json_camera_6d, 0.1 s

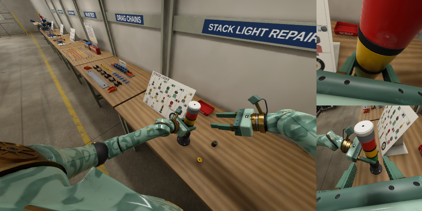R 259 65 467, -65 5 76, 63 -52 57, 66. L 185 109 616, 80 3 59, 46 59 -66, 55. Base. Camera 669, 0 -73 -68
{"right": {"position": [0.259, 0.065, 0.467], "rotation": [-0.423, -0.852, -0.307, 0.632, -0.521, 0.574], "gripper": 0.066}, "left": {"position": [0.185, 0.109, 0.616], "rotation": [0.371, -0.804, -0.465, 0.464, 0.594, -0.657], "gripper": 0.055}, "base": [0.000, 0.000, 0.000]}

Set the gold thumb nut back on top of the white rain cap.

{"right": {"position": [0.259, 0.065, 0.467], "rotation": [-0.423, -0.852, -0.307, 0.632, -0.521, 0.574], "gripper": 0.066}, "left": {"position": [0.185, 0.123, 0.628], "rotation": [0.371, -0.804, -0.465, 0.464, 0.594, -0.657], "gripper": 0.046}, "base": [0.000, 0.000, 0.000]}
